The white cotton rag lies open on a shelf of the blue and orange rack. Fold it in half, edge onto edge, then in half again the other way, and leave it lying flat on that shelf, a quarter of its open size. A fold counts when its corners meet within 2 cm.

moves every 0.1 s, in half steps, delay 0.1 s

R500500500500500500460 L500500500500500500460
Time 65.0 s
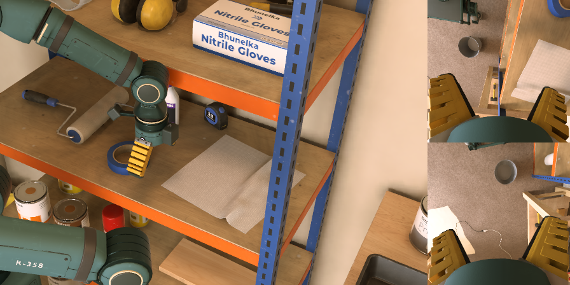C539 R480705382500600500547500588087e398636371 L478709496500600500547500588087e401625495

R503498510507506503500 L499500496500492497460
R506496525518518504500 L499500488501478494460
R507496537526526508500 L497500482501468492500
R508496539529528509500 L498500480501464492462
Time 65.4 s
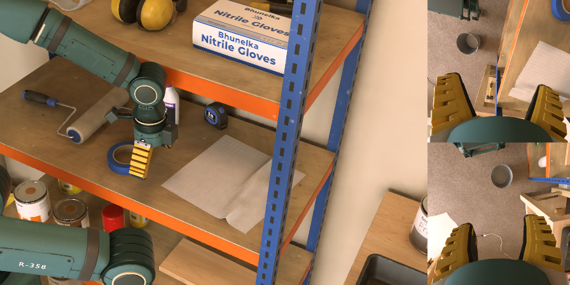C539 R480704386498599510556493583049e400637371 L477709494503600501535498594060e399625495

R509496540529526509500 L499498481501464492500
R508496541529526509500 L498500484501464492500
R507496540529526509500 L499498486501464492500
R507494540529528509500 L500496490501464492500
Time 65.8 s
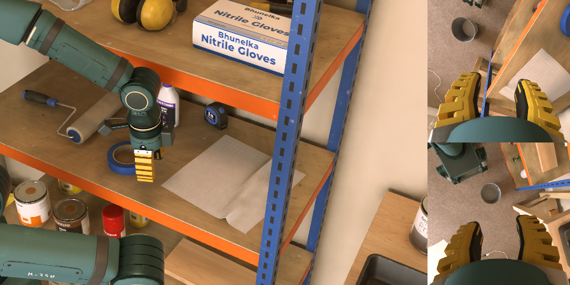C539 R482703394495596528569483570049e402639370 L477709491508600503513496599047e397624494

R508496539527528507500 L501492494501466492500
R507496540527528507500 L503492498501466492500
R507496540529526509500 L504490499501464492500
R507496540529526509500 L504490499503464493500
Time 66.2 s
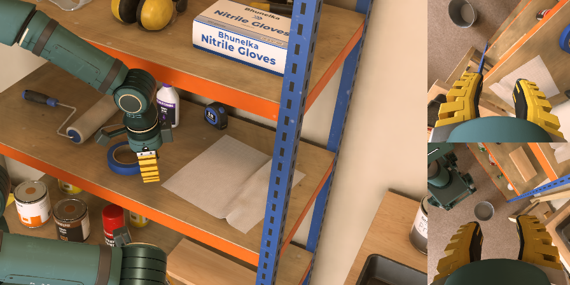C539 R484702403498587549584474548049e403640368 L478708490513599507484495599045e395624492

R508498541529528509500 L504490499504466492500
R508496541529528509500 L504490499503466490500
R505496541529526509500 L504488499501464492500
R505496541527526507500 L506490501501464492500
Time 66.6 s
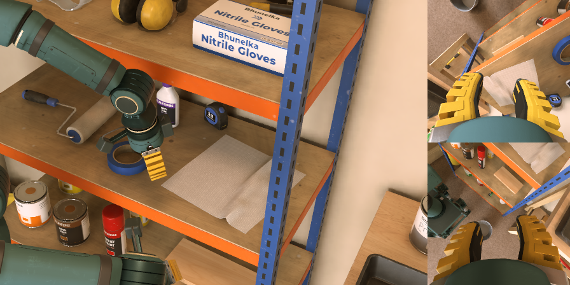C539 R485702411504575566593473526049e403641366 L478705490517598513459495591045e394623491

R507496540527528507500 L506490501501466492500
R508496541530528508500 L504490499503466490500
R505496541530528508500 L504488499503464490500
R505498541529528509500 L504490499501464492500
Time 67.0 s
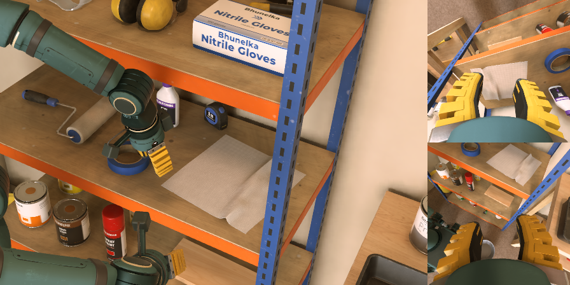C539 R486701420514561578597475502049e403641364 L480703490519596519438497578045e393623489

R505498541527528507500 L506490501501464492500
R506498543529526509500 L506490501501464492500
R505496531522520506500 L504492499501474494500
R502498513
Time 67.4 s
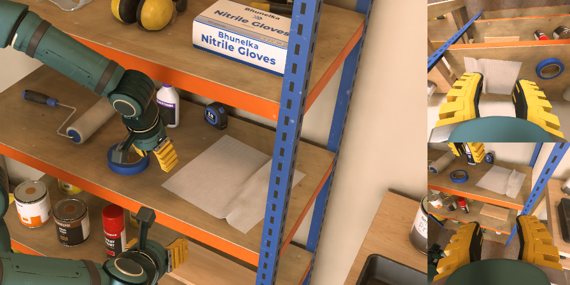C539 R488700428525547584597483481049e403642362 L481701490519595524421500561045e394623488

R500500503 L500500500
hold
hold
R500504500 L500504500
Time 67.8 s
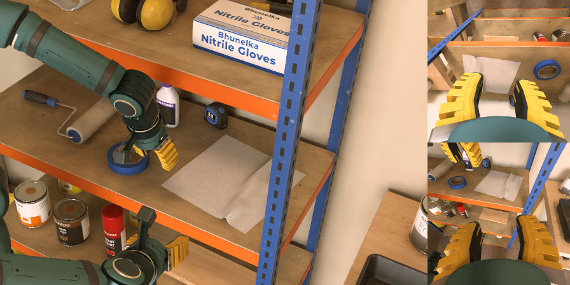C539 R488700428526547585596483480049e403642361 L481701490519595524421500561045e394623488

R500514500e498512501 L500514500e499514496
R500528500e498528501 L500528500e499528496
R500542500e500542500 L500542500e499542498
R500550500e502546499 L502550499e503544500
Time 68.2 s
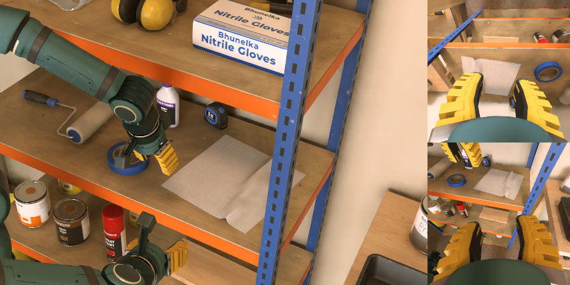C539 R488705428526547585596483480049e403644361 L480705490519595524421500561045e394625488

R500556500e503548498 L500556500e504546502
R500550500e502546499 L500550500e501544502
R500544500e500544500 L500544500e500544500
R500540500e499542498 L500540500e499544498
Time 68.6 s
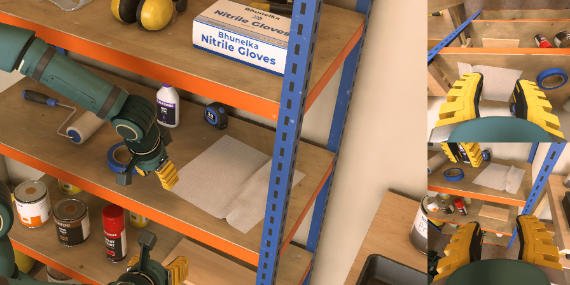C539 R488716428526547585596483480049e403656361 L481717490519595524421500561045e395637488

R500542500e500542500 L500542500e500544500
R500544500e500544500 L500542500e500544500
R500544500e500542500 L500544500e500544500
R500544500e500544500 L500544500e500544500
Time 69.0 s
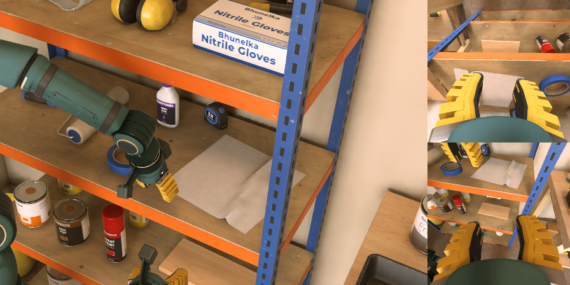C539 R488725428526547585596483480049e403665361 L481726490519595524421500561045e394646488

R500544500e500544500 L500544500e500544500
R500544500e500544500 L500544500e500544500
R500540500e497542500 L500540500e497544500
R500528500e494538502 L500528500e493542497
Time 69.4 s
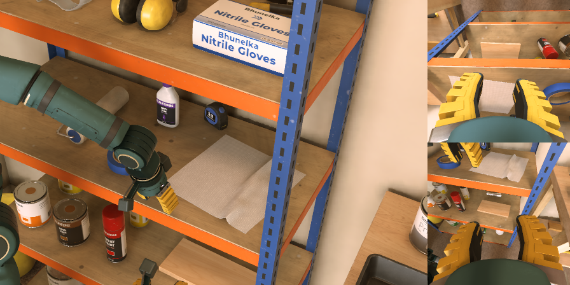C539 R488734428526547585596483480049e403674361 L481735490519595524421500561045e394655488

R500514500e494522502 L500514500e494526499
hold
hold
hold
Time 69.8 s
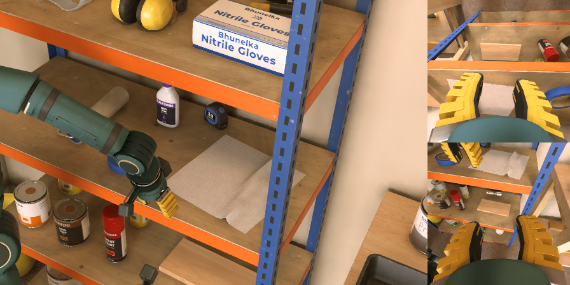C539 R488736428526547585596483480049e403677361 L481736490519595524421500561045e394658488

hold
R508506524507508503500 L519508533
R516510545514514505500 L541514567502498499500
R519514560516518505500 L555520586
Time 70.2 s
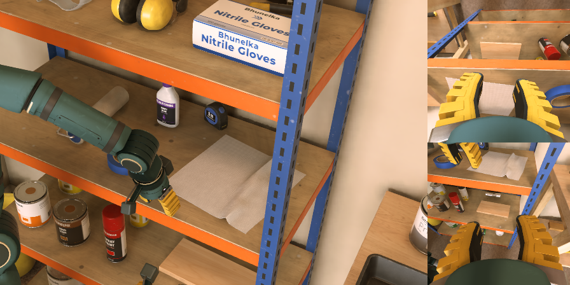C539 R489737432529543585596485474049e405678362 L484738496519595524420500560045e398658489

R515514558518518504500 L554522582
R504512556518516504500 L552522576
R496514560515514504500 L556526573
R488516565512512503500 L557532572
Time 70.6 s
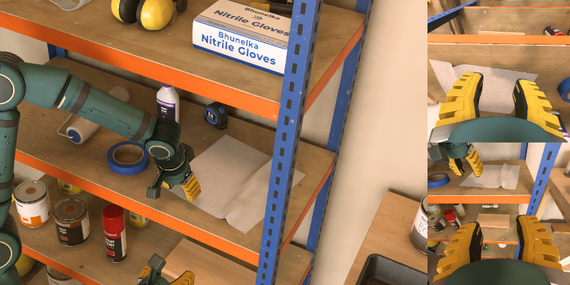C539 R491739445538534586592492462049e410683362 L496743512519595525420500560045e410661494

R480518564510512503500 L554532567
R474516563510510503500 L545530559
R470518564510508503500e524520512 L538530552
R468518568510508503500 L530532545
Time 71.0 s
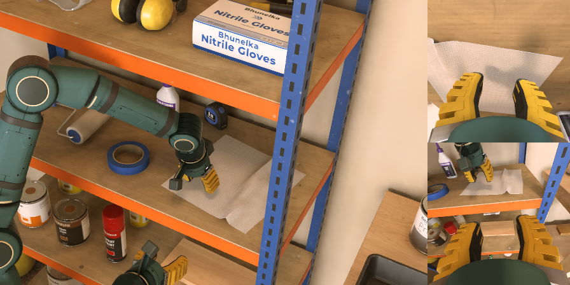C539 R486743458543529585590497456049e415689361 L506749525519595525420500560045e421666500

R468516565508508501500 L523530538
R481512541506508501500 L512518523
R495504514503504500500
L500498497
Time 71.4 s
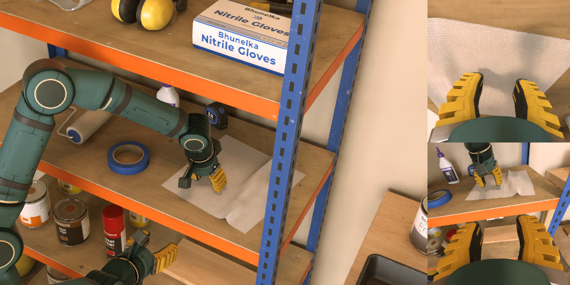C539 R482745467547526584588500452049e416686370 L509753530519595525420500560045e425669502

R500500497
L500502500
L500506500
L500508500
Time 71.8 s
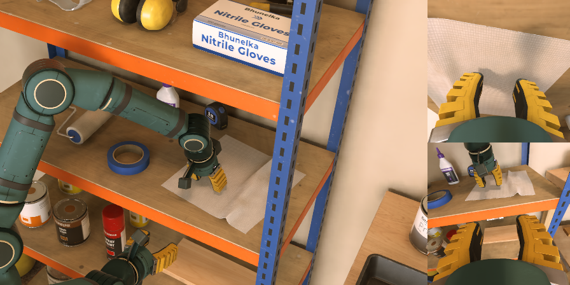C539 R482745467547526585588500452049e416686370 L509753530519595525420500560045e425669502

L500512500501498502500
L500512500
L500514500
L500512500
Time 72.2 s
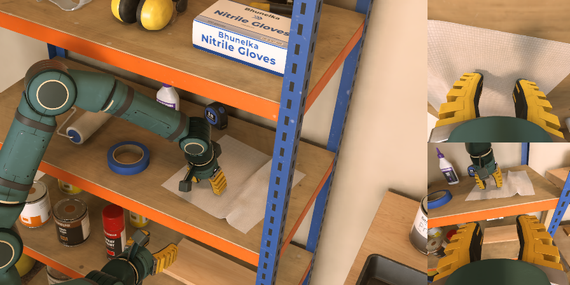C539 R482745467547526585588500452049e416686370 L509756530518595526420499560045e427670502

L500512500
L500512500
L500512500
L500514500
